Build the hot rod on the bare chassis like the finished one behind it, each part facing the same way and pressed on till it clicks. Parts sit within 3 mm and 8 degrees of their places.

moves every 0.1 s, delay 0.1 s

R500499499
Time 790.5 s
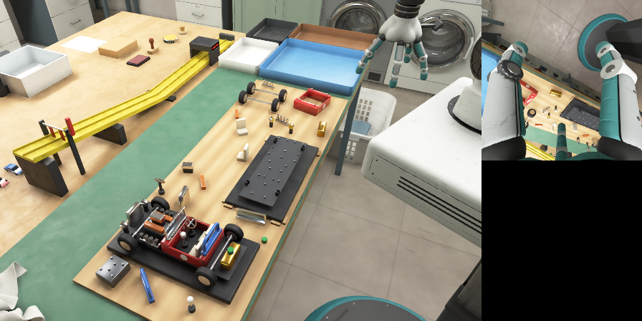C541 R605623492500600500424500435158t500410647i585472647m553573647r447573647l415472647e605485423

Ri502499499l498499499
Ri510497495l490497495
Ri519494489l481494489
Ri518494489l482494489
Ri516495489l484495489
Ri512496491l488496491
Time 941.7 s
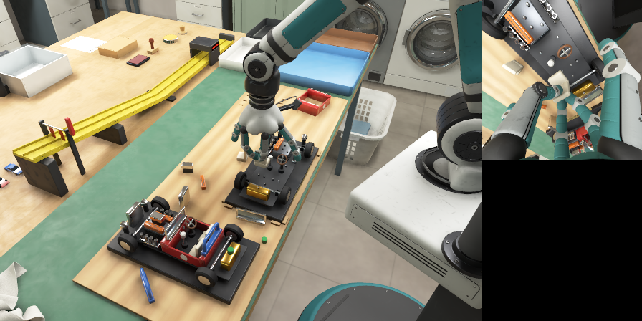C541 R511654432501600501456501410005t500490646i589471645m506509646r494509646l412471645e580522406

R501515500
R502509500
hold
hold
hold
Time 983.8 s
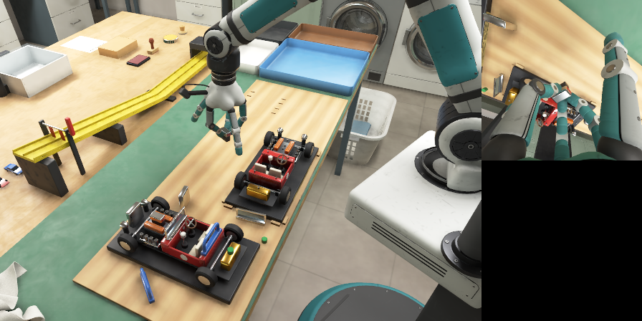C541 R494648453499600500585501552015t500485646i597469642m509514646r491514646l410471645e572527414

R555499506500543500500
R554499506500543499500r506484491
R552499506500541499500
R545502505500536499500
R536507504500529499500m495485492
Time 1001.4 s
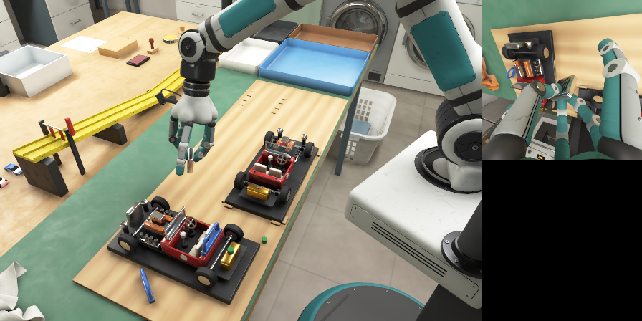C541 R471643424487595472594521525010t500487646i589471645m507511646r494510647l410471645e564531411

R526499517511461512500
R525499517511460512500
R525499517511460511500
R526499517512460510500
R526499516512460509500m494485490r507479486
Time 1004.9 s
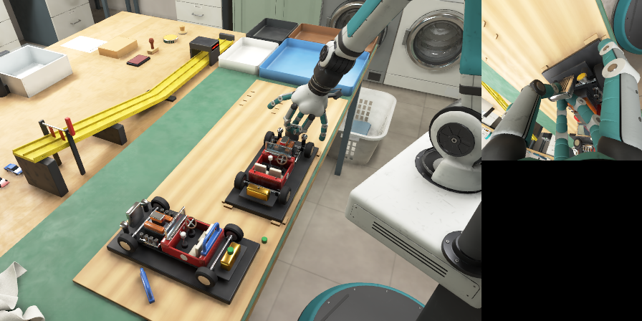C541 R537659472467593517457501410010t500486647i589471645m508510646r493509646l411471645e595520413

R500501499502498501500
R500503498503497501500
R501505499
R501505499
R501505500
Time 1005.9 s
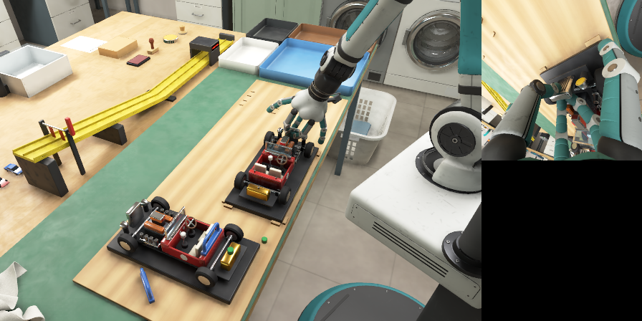C541 R537662472466592519459503409009t500486647i589471645m508510645r493509646l411471645e593521415

hold
R501501500t500517490m498492496r507485490
R501499500t500506497m500497499r501494497
Rt500499500m501500500r499500500
Rr499500500
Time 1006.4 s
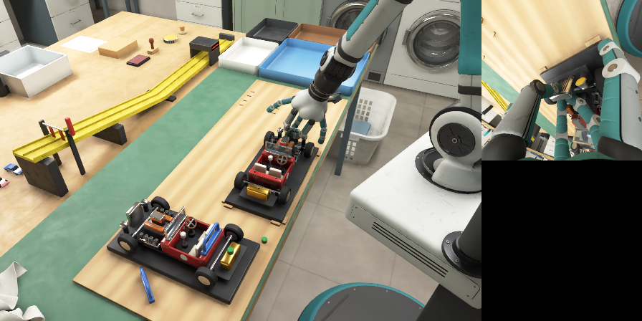C541 R537662472466592518459503409011t500485647i589471645m508511646r493510646l411471645e593521415

Rt500499500m501500500
Rm501500499r499500499
R501498500
R501492500t500496499m503503499r497503499
R500484499t500492499i511496494m507508501r493509500l489496494
R499473497499502500500t500489499i513496492m508510501r492511500l484495491
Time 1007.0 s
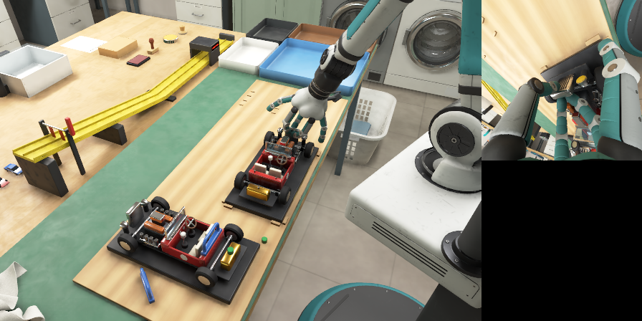C541 R537660472466592518459503409017t500481647i589471645m510513645r491512646l410471645e594520414

R498467492498505500500t500494500i513496492m505507501r494508501l484495490
R496475482495511500500i512496492m502504501r497504501l488496491
R493487471491517501500i509497494l491497493
R491494467490520501500i508498493
R490496465490522500500i505499496l497499497
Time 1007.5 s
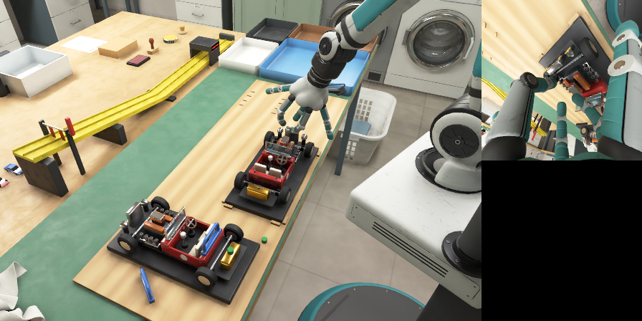C541 R533649460470594516439493421037t500473646i609464633m516522647r484521647l389464631e603517400

R489498464489523500500l499500498
R490499462489524500500i502499498l497499497
R489500461489525500500l498499498
R489500460488526500500
R488500459488527499500i503499497l497499497
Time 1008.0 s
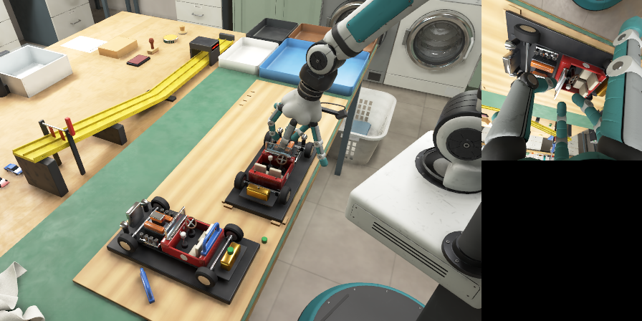C541 R528648441476596511413483453037t500473646i610464631m516522647r484521647l390464632e605517397

R488499457489528498500
R487499456489529498500
R487498455489530498500
R487499453489531497500
R486499451489532497500
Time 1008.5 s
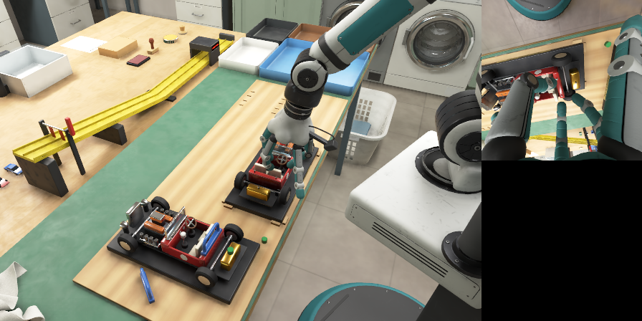C541 R520648415484599503402484514037t500473646i612463630m516522647r484521647l389464631e603517396

R485502449489534496500
R484506447489535495500
R486517452491531495500
R488529462493525496500
R493534476495516497500i501500499
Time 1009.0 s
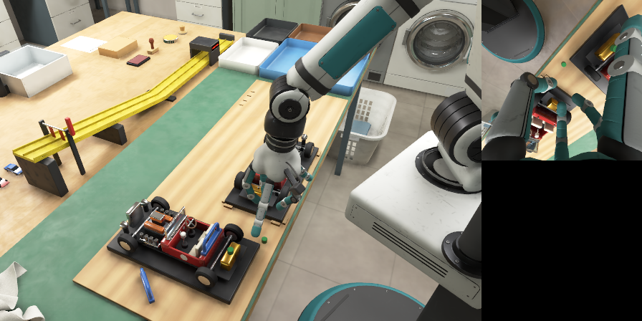C541 R514653391492600495423497564037t500473646i612463630m516522647r484521647l389464631e593518395

R497532490497507499500
R500524498498503501500
R501514500i502499498
R501505500
R501501500
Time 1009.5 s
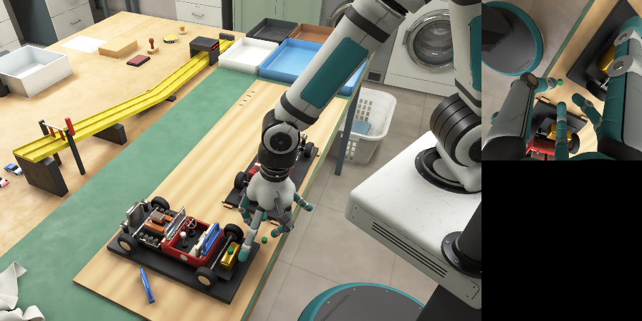C541 R512666386493599493430500572037t500473646i612463630m516522647r484521647l389464631e578522393

Ri501500499
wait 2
R501506500500499500500t500502500m499498500r501498500
R501512500t500505500m497496500r503496500
R500517501500499500500
R501518501t500505500m497496500r503496500
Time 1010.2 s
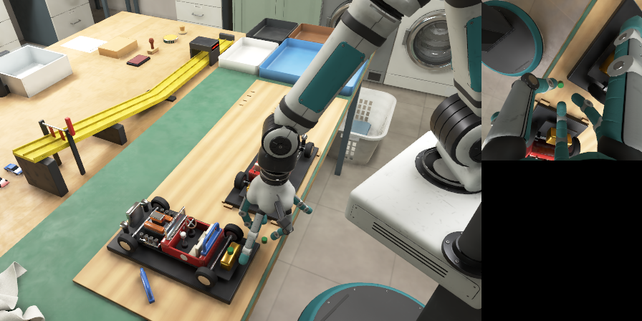C541 R512670386493599492430500571032t500477647i611464631m514519647r486519647l389464631e573524393

R501516501t500505500m497496500r503496500
R501512500t500505500m497496500r503496500
R501507500t500505500m497496500r503496500
R501504500t500505500m497496500r503496500
Rt500505500m497495500r503496500
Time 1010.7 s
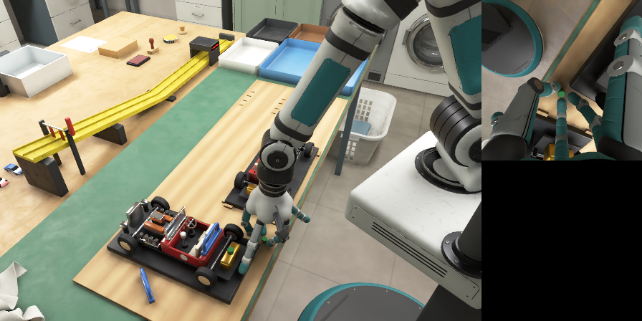C541 R512677386493599492429500571019t500483647i611464631m511515647r489514647l389464631e568527393

Rt500505500m497495500r504495500
Rt500505500m496495500r504495500
Rt500504497m497497497r503496497l499500499
Rt500512492i499500501m493491492r507491492l501500501
Rt500519486i496501504m489486487r511486487l504501503
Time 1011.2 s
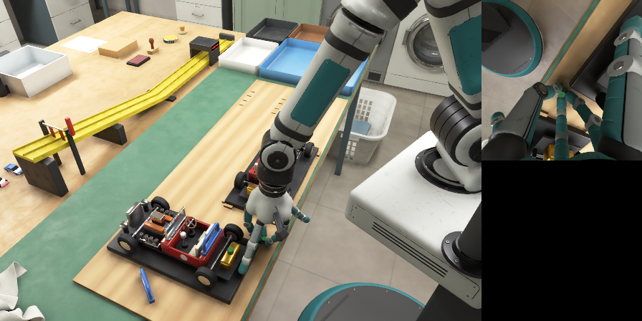C541 R512677386493599493429500571010t500487647i611464631m508510647r492511648l389464631e568527393

R501499500t500521486i493502506m488485488r512485488l506502505
R501494500t500520487i493502506m489486489l506502505
R501487500t500519487i494502505l506502505
R501479501i495502504l506502505
R501472502i496501503r512484488
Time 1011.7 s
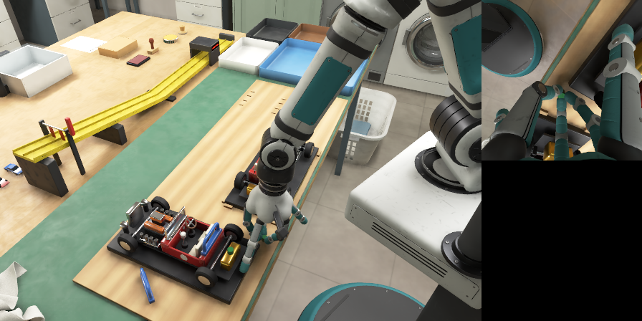C541 R512675386493599492429500571008t500489646i604466637m508509646r492510646l396466637e570526393

R500464505
R500459510501501500500
R499460523501503500500
R498467536502504500500
R497480546502506500500
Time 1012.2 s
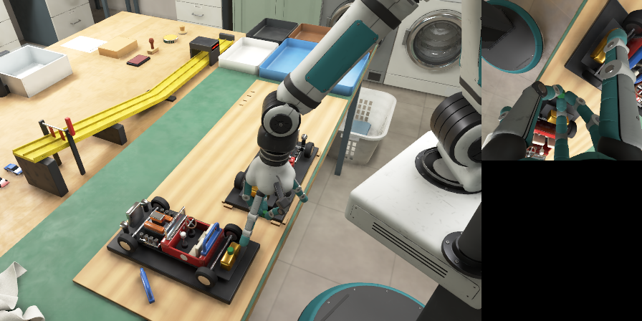C541 R511656391492599493431499572008t500489646i600467640m508509646r492510646l400467640e586520395

R497493550503506500500
R497504545503505500500
R498510534502504500500
R500516519
R501518507501501500500m488487490
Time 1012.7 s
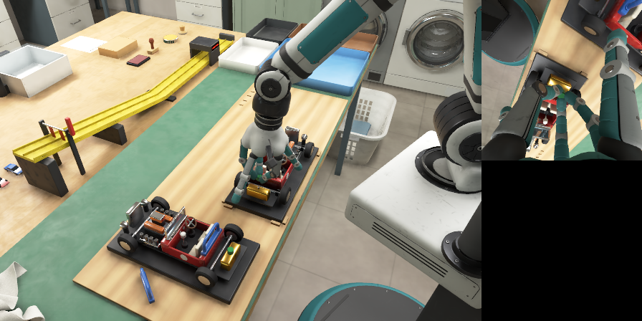C541 R509654415492600497438497579008t500489646i600467640m508509646r492510646l400467640e585520400

R501514501
R501508499501500501500
hold
R502500500
hold
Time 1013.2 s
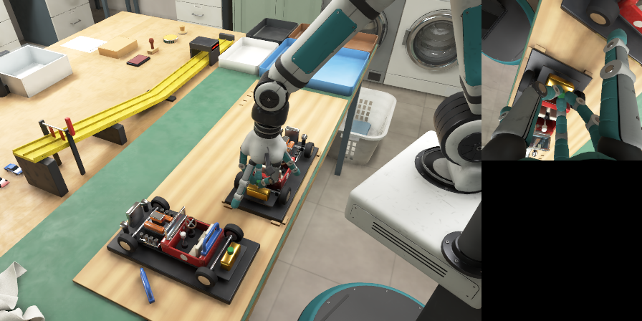C541 R509660416491600498438496579008t500489645i600467640m507510646r492510646l400467640e581521401

hold
hold
R501501500
R501503499
R501505499
R502506500
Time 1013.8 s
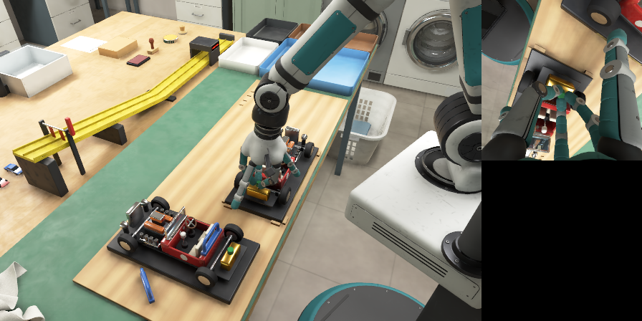C541 R509661416491600499438496579008t500489645i600467640m507510646r492510646l400467640e581522401

R502506500t500518488m488487489r513484487
R502506500
R501505500
hold
R501504500
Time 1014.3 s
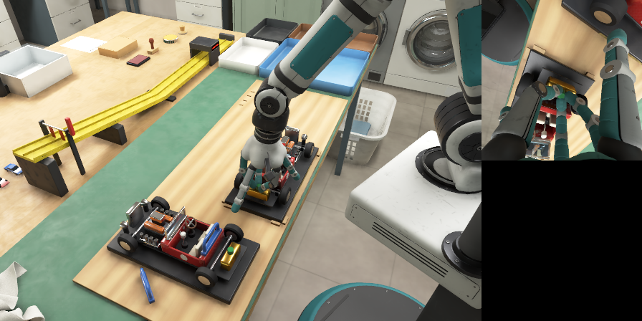C541 R509663416491600499439495579008t500489645i600467640m507510646r492510646l400467640e579522402

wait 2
R501502500t500510494m493493495r507492494
R501500500t500499500m500499500r500499500
Rm500501500r500501500
hold
Rt500500499m500501499r500501499
Rt500499500r499501500
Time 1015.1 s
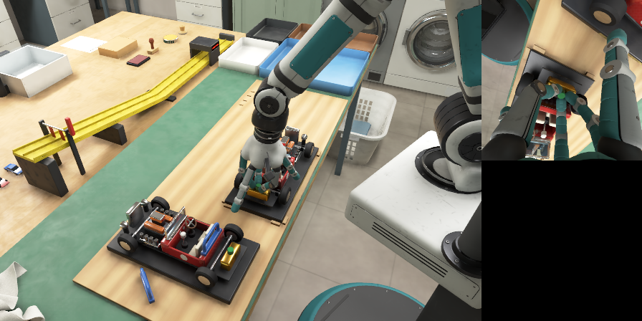C541 R509663416491600499438496579012t500488645i600467640m509511646r491512646l400467640e579522402

Rt500497500m502502500r498502500
Rt500497500m502502500r498502500
R502499500t500497500r498502500
Rt500497501
Rm499500500r500501500
Rt500500501i501500499m499500500r501499500l499500499
hold
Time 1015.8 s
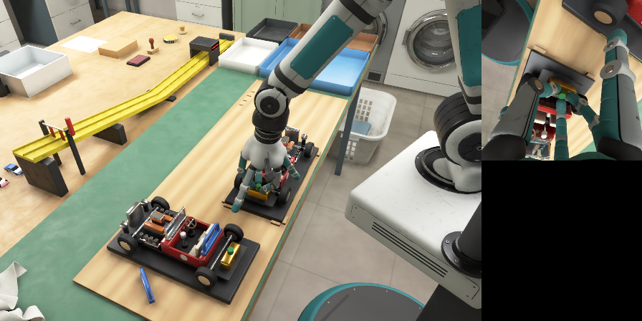C541 R509663416491600499439496579017t500484645i600467640m510513646r489514646l400467640e579522402

R501498500
R501493500
R501488501t500499500i505498496m501500500l496499497
R501490500i507498495r500501500l492497494
R501496500t500499500i513496489m501501500l491497493
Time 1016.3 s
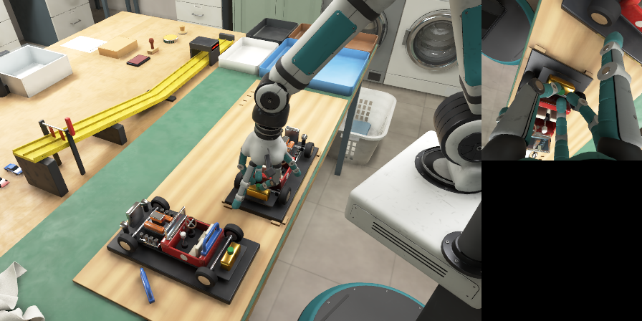C541 R509660416491600499438496579017t500484646i598468641m510513646r490513646l396466637e582521401

Rr500501501l492497493
Rt500499501i508497493
R501498500t500497500i505498496m501502500r499502500l497499497
R502492500t500494500m503505500r497505500l496499496
R501484499500501500500t500491500m505507501r495507500
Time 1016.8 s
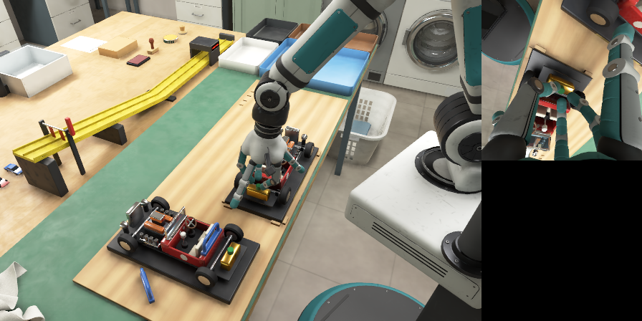C541 R509659416491600498438496579020t500482646i606465635m511515646r489514646l390464632e582521401

R495477493500506499500i504499496
R485474485499512499500t500496500i504499496
R471482474498521499500m501501500
R460492463498530498500
R456499457497534498500
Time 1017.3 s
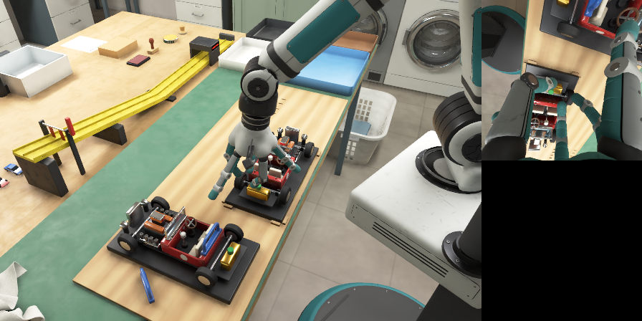C541 R498649405493600499465498594036t500474646i608465633m515521647r485521647l390464631e580522397

R456500457497535498500
R456499458498536499500
R455499457498536499500
R455499457498535499500
R456499458498535499500
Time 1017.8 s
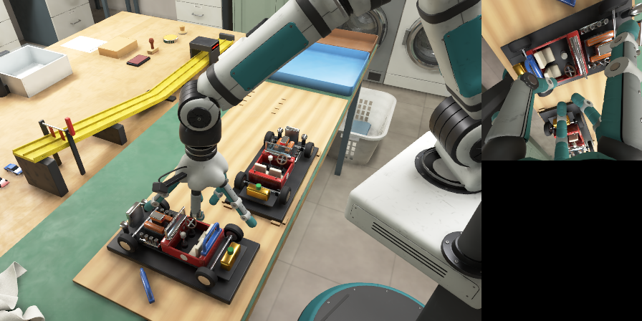C541 R473649381497600500531501595036t500474646i608465633m515521647r485521647l390464631e561531390

R456499458499535499500
R456500458499535499500
R460505461499532499500
R467511468499527499500
R480518480500517500500
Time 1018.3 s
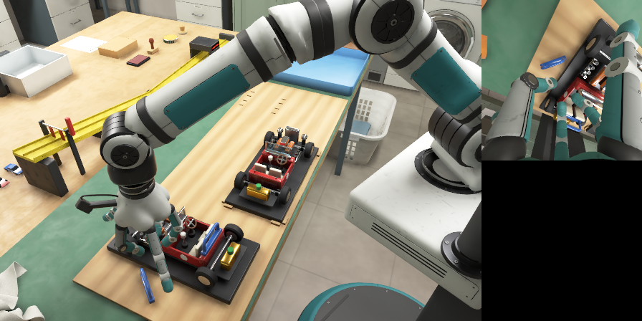C541 R451652360500600500579500561036t500474646i608465633m515521647r485521647l390464631e542549380

R491523491500508501500
R498517497
R501509500
hold
hold
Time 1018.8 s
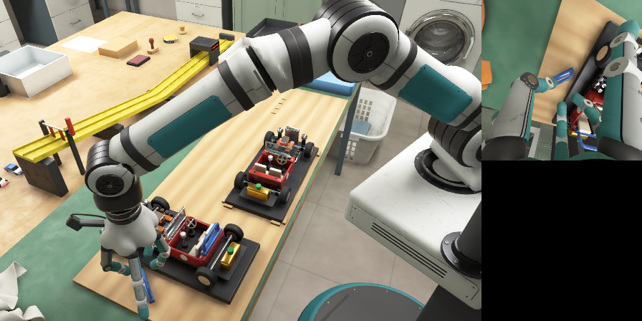C541 R448660357500600500583500555036t500474646i608465633m515521647r485521647l390464631e539554378

R501499500
hold
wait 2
R502505498500504500500t500503500m498497500r502497500l498499498
R503512497500507500500t500505500m497496500r503496500
R503516497500505500500m497496500r503496500
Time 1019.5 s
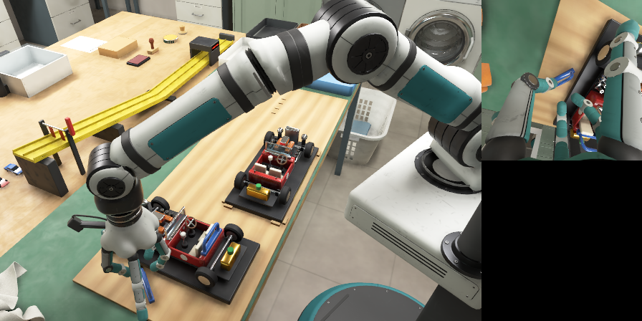C541 R448662357500600500586500552033t500475646i608465633m515520647r485520647l390464631e538554378

R502517499500503500500t500505500m496495500r503496500
R502516500t500504500m496495500r503496500
R501512500t500504500m496495500r503496500
R501507500t500505500m496495499r503495499
R501504500t500505500m496495499r503495499
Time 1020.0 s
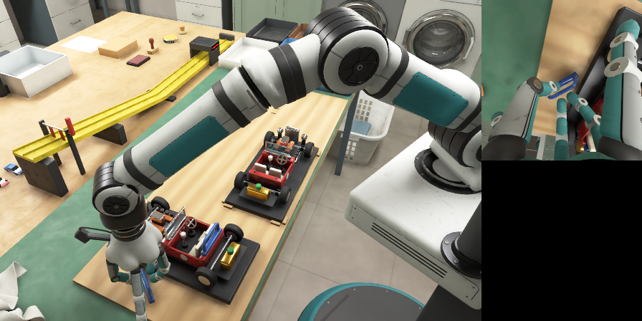C541 R448670356500600500588500548016t500483646i608465633m509512647r490513647l389464631e536559377

Rt500505500m497495500r503496500
R502499500t500505500m497496500r503497500
Rt500505500m497496500r503496500
Rt500500499m499499499r504496500
Rt500499500r504495500
